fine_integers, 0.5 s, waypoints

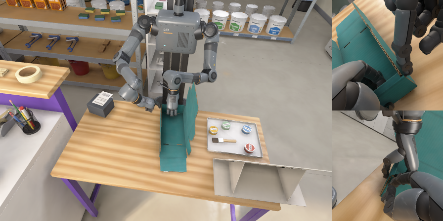R 569 -108 863, -24 -3 -97, -10 99 -1, 0, tips 35 77 95, 30 113 119, 6 40 65, -13 38 59. L 527 17 829, -32 -4 -95, -94 -14 32, 10, tips 18 -42 117, 25 -67 123, 6 -71 123, -15 -74 120. Base. Camera 1391 75 1752, -68 -6 -73, -13 99 3
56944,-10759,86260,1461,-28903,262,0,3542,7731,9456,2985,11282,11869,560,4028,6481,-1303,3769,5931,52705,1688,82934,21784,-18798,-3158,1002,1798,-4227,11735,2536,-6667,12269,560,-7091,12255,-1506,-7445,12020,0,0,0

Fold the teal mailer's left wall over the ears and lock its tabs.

56929,-10794,86244,1452,-28904,269,0,3531,7720,9481,2995,11441,11901,560,3996,6483,-1280,3773,5920,52667,1670,82966,21770,-18797,-3171,0,1913,-5743,11351,2425,-4866,11808,560,-6015,12136,-1491,-6885,12033,1,0,-1
